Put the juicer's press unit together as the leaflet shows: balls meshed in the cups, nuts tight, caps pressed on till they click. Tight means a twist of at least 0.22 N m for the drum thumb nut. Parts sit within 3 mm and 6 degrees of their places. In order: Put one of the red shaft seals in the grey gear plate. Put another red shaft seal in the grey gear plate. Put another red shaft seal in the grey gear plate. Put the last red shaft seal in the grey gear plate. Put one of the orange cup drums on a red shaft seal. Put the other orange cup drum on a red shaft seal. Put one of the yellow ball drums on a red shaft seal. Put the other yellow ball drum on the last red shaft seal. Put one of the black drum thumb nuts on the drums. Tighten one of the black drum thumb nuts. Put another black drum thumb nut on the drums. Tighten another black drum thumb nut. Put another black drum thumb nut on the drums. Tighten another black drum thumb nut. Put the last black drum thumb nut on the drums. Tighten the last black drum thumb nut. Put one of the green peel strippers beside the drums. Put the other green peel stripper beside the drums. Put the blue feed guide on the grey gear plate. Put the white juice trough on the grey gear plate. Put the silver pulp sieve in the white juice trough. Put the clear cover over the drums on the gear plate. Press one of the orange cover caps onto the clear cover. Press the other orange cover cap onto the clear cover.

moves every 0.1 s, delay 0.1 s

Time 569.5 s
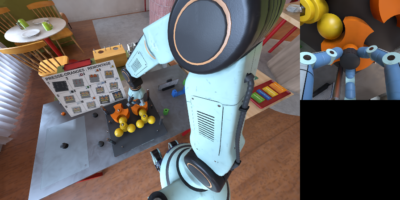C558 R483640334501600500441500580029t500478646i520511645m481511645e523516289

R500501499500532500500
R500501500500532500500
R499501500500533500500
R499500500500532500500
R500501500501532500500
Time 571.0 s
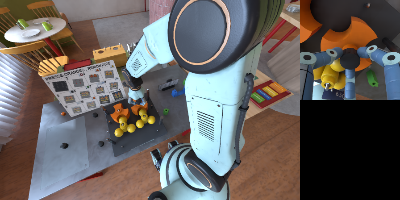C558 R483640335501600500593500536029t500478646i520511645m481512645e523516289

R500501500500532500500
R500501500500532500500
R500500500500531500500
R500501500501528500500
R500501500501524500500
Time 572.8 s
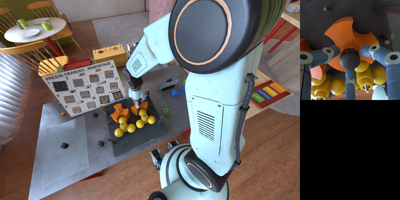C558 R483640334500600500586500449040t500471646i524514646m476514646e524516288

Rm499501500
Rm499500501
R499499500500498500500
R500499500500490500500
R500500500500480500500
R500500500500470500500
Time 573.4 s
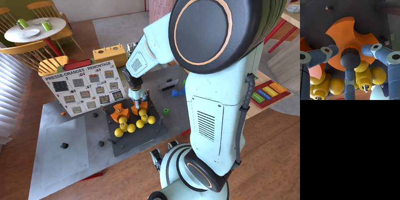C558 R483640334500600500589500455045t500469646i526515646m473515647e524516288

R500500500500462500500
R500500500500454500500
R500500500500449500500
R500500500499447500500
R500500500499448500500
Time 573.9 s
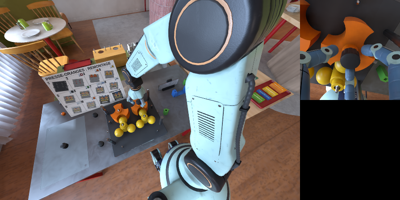C558 R482640334500600500596500529045t500469646i526515646m473515647e524516288

R500500500500448500500
R500500500500447500500
R500500500500447500500
R500500500500447500500
R500500500500449500500
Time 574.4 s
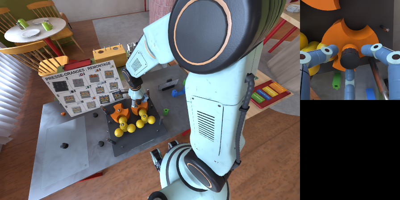C558 R482640334500600500528500596045t500469646i526515646m473515647e524516288

R500500500500448500500
R500500500500447500500
R500500500500447499500
R500500500500448499500
R499501499499448500500
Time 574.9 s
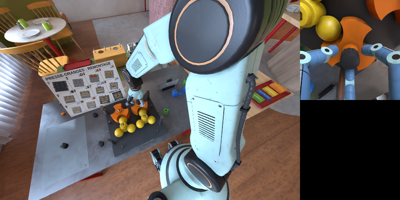C558 R483640334500600501435500576045t500469646i526515646m473515647e524516288

R500500500499448500500
R500500500500448500500
R500500500500448500500
R501500500500448500500
R501500500500448500500
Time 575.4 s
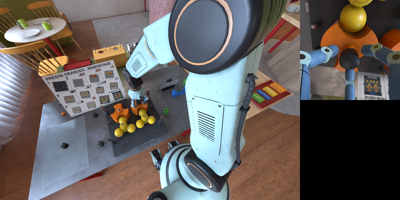C558 R482640334500600500401500486045t500469646i526515646m473515647e524516288

R500500500500448500500
R500500500500448500500
R500500500500447500500
R500500501500447500500
R500500501500450500500
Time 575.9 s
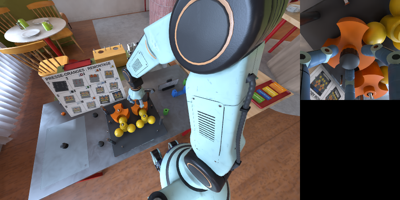C558 R483640334500600500458500409045t500469646i526515646m473515647e524516288

R500500500500454500500
R499500500500460500500
R499500500500470500500
R500500500500479500500
R500500500500489500500
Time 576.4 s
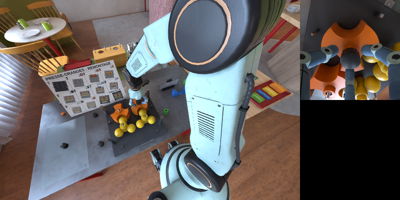C558 R482640335500600500535500406045t500469646i526515646m473515647e524516289

hold
hold
Rt500504501i496498501m505498500
hold
Rt500504500i496498500m505497500
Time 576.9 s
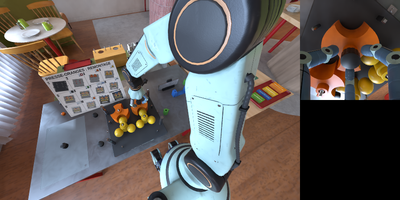C558 R482640335500600500544500410042t500471647i525514647m475514647e524516289

Ri498499499m501499499
Rt500505498i494497498m505497498
Rt500501500i499500500m501499500
Rt500503499i495497499m505497499
Rt500504499i493496497m507496498
Rt500502499i495497498m504498498
hold
Rt500502499i494497498m505498498
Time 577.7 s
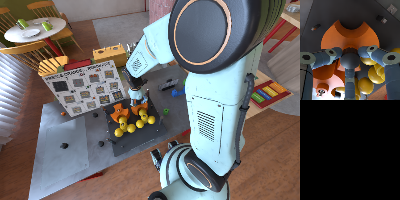C558 R482640335500600500544500410030t500477646i521512646m480511646e524516289

Rt500504499i493497497m506497498
Ri493496497
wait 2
R500500500500502500500i492496497m507496497
R500500500500507500500
R500500500500512500500t500504498
R500501500500518500500
R500501500500524500500
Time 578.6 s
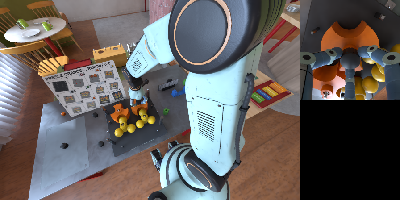C558 R482640334500600500531500405030t500477646i521511646m481511646e524516289

R500501500500528500500
R500501500500531500500t500503499i493497497m505497498
R500501500500532500500
R500501500500532500500t500504499i492497497m506496498
R500501500500532500500t500505498i491497497m507496497
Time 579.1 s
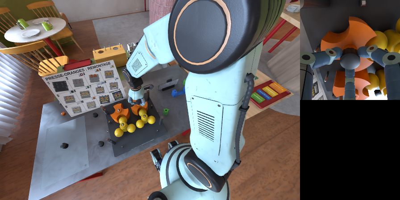C558 R482640334500600500476500403030t500477645i521511646m481511646e524516289

R500501500500531500500t500506498i490496496m509495496
R500501500500532500500
R500501500500532499500
R500500500500532499500
R500501500500532500500
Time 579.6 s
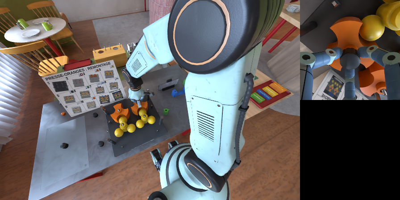C558 R482640334501600500424501434029t500477645i520511646m481511645e523516289

R500501500500532500500i491496497m508496497
R500500500500532500500t500504499i493498498m505497498
R500501499500532500500i492497497m507497497
R500501499500532500500t500505498
R500501500500531500500
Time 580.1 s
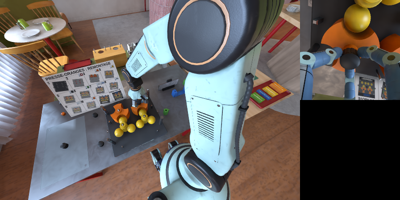C558 R482641334501600500400501490030t500477646i520511646m480511645e523516289

R500501500500531500500t500506498i492496497m508496497
R500500500500532500500i491496497m509495497
R499501500500532500500t500506498
R499501499501532500500m508496497
R500501499501532500500
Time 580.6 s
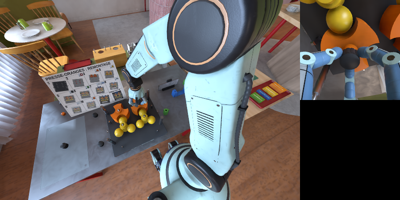C558 R482641335501600500413501549029t500477646i520511646m480510646e523516289

R500501500500532500500m510496496
R499500500500532500500
R499501500500532500500
R499501500500532501500
R499500500500532501500
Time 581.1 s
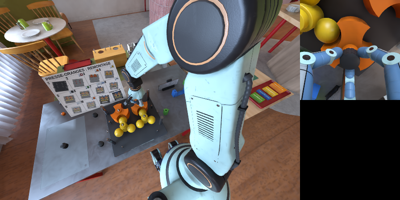C558 R482641335501600500456500590029t500477646i519511646m480511646e523516289

R499501500500532500500
R499501500500532500500
R499500500500532500500
R499501500500533500500
R499501500500532500500
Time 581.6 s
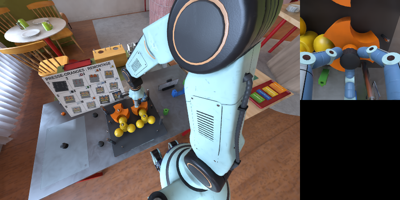C558 R482641334501600500516500599029t500477646i519512646m480511646e523516289

R499501500501532500500
R499501500501532500500
R499500500500532500500
R499500500500532500500
R499501500500532500500
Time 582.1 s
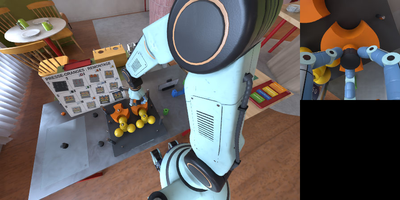C558 R482641334501600500570500572029t500478645i520512646m480511646e523516289

R500501500500532500500
R500501500500532500500
R499501500501532500500
R499500500501533500500
R500501500500532500500
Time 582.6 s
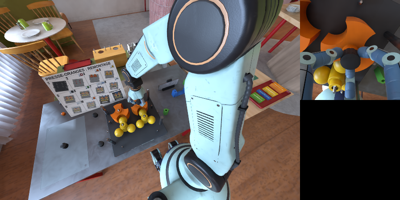C558 R482641334501600500598499518029t500478645i520512646m481512646e523516289

R500501501500532501500
R500500500500531500500
R500501500500527500500
R500501500500524500500t500504498i492496496m507495497
R500500500500519500500i491496496
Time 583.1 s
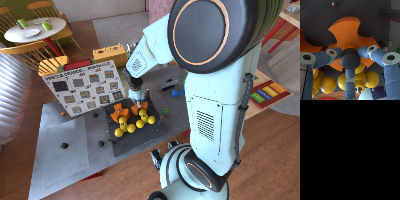C558 R483641334500600500593500463029t500478646i520512646m481512646e523516289

R500501500500513500500
Ri492497497m506496497
hold
Rt500506498i491497496m508495496
Ri490496496
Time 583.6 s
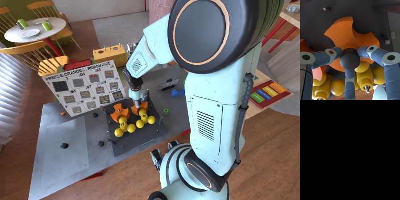C558 R483641334500600500586500449029t500477645i520511646m481511645e523516289

R500500500t500504499i494497498m506497498
Rt500501500i499499500m501499500
Rt500498500i501501500m499501500
Rt500496500i503502500m497502500
Rt500495500i504502500m496502500
Rt500497500
Rt500498500i503502500m496502500
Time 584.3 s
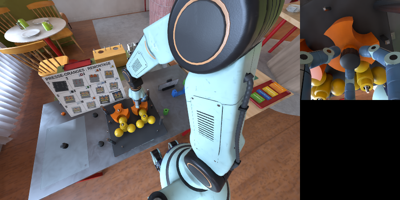C558 R483641334500600500586500449038t500472646i524513646m477513646e523516289

Rt500498500i502502500
Rt500498501m497502501
R500499500t500498501
R499499500500498500500
R499499501500490500500i501500500
R500500501500480500500
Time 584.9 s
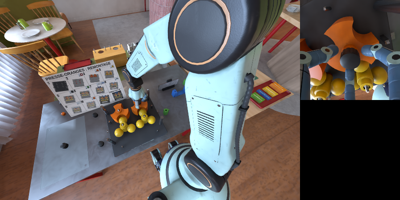C558 R482640334500600500586500450045t500469647i526515646m473515647e523516289

R501500500500470500500
R501500499500462500500
R500500500500455500500
R499500500500450500500
R500500500500448500500
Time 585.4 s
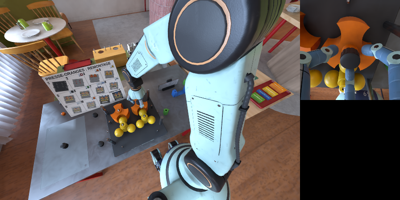C558 R483640335500600500600500508045t500469647i527515646m473515647e523516289

R500500500500447500500
R500500500500447500500
R500500500499447500500
R500500500499448500500
R500500500500447500500
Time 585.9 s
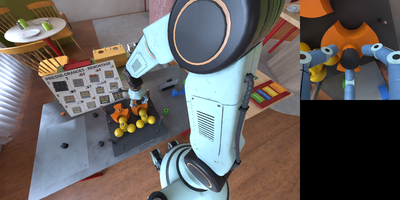C558 R482640334500600500547500588045t500469647i527515646m473515647e523516289

R500500500500447500500
R500500500500448500500
R500500501500448500500
R500500501500447500500
R500500500500447500500
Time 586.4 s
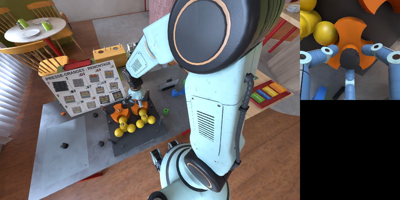C558 R482640334500600500452500588045t500469647i527515646m473515647e523516289

R500500500500447499500
R500500500500448499500
R500501500500448500500
R500500500500447500500
R500499500500447500500
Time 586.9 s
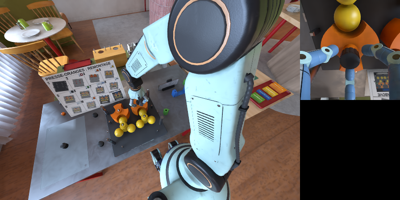C558 R483641335500600500400500508045t500469647i527515646m473515647e523516289

R500500500500448500500
R500500500500447500500
R500500500500447499500
R500500500500449499500
R500500500500448500500
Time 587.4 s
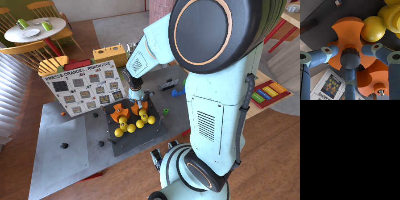C558 R483640335500600501440501420045t500469647i527515646m473515647e524516288

R500500500499448500500
R500500500500454500500
R500500500500461500500
R500500500500470500500
R499500500500479500500
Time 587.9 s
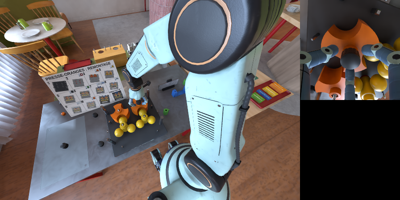C558 R483640335500600500525500403045t500469647i527515646m473515647e524516289

R499500500500490500500
hold
hold
Rt500505500i496498500m505498500
hold
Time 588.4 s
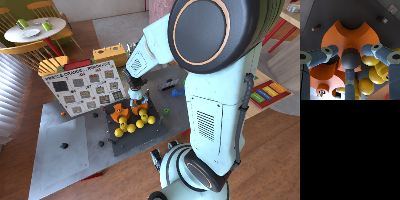C558 R482640335500600500543500410045t500469647i527515646m473515647e523516289

Rt500505500m505497500
Rt500504500i496498500m504498500
Rt500501500i499500500m501499500
Rt500504499i495497499m506496498
Rt500507497i491495496m509494495
Rt500508497i490494496m510494495
R500500500t500505498i493496497m507497497
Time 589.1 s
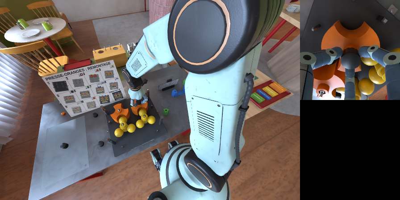C558 R482641335500600500543500410030t500478646i521512646m481511646e523516289

Rm506497498
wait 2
R500500500500501500500m507497497
R500500500500506500500
R500501500500512500500i493496497
R500501500500518500500i492496497m507496497
R500501500500524500500t500505498
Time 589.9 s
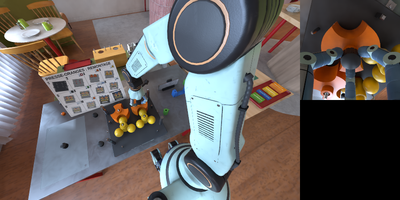C558 R482641335500600500531500405029t500478646i521511646m482512646e523516289

R500501500500528500500m506495497
R500501500500531500500i491497497m507494497
R500501500500532500500t500506497i490496496m508494496
R500501500500532500500t500507497i489496496
R500501500500532500500
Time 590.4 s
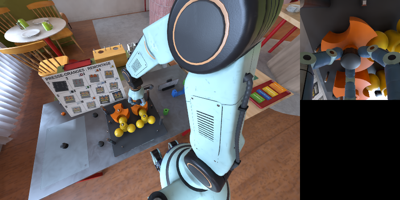C558 R482641335500600500476500403029t500478645i521511646m482511645e523516289

R500501500500532500500t500507498
R500501499500532500500
R500500499500532500500
R500501500500531500500
R500501500500532500500
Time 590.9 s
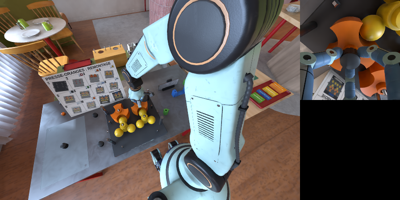C558 R482641335500600500425501434029t500477646i521511646m481510645e523516289

R500501500500532500500
R499501499500532500500
R499500499500532500500
R499501500500531500500
R499501500500532500500t500508497i491498497
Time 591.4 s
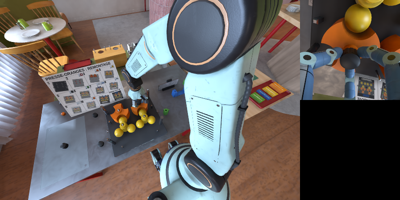C558 R482641334501600500401501489029t500477646i520511645m481510645e523516289

R499500499500532501500
R499501499500533501500
R499501500500533500500
R499500500500532500500m508494497
R499501500500532500500
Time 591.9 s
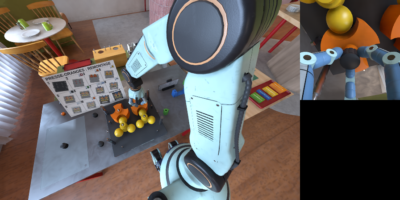C558 R482641335501600500412501548028t500477646i520510645m482511645e523517289

R499501500500532500500
R499500500500529500500i490499497m507492497
R499501499500522500500
R499501500500515500500i490500497m506490496
R500500500500497500500
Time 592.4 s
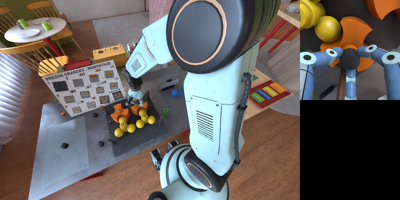C558 R482641335501600500446501584028t500478646i520510645m482512646e523517289

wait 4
Rt500510495i488498495m509488494
Rt500518492i480493490m518483488
Rt500522488i474489485m523480483
hold
Rm523480483
hold
Rt500521489
R500500500500501500500
R500499501500503500500
R500499501500505500500
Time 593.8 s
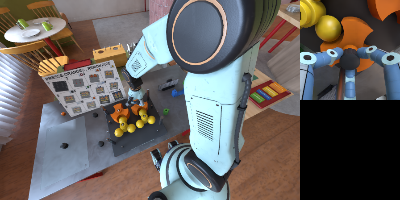C558 R483641334501600500442501581026t500479645i518511645m482511645e523517289

R500499501500506500500
R500499500500506500500
R500499500500506500500
R500499500500506500500
R500500500500505500500
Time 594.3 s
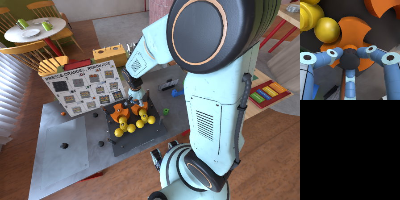C558 R483641334501600500450501587026t500478645i519510645m482511645e523517289

R500500500500505500500i474490486m522479483
R500499500500506500500
R500499500500506500500
R500500500500505500500
Ri478486485m525488484
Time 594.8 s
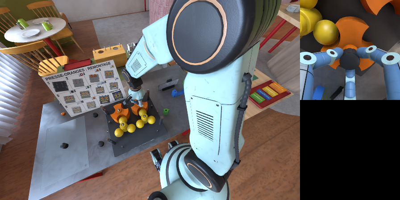C558 R483641334501600500458500591020t500481644i515510644m484508644e523517289

R500501500500502500500t500519491
R500501501500502500500
R500501501500502501500
R500501500500502501500m525488485
R500501500t500518491i479487487m524488486
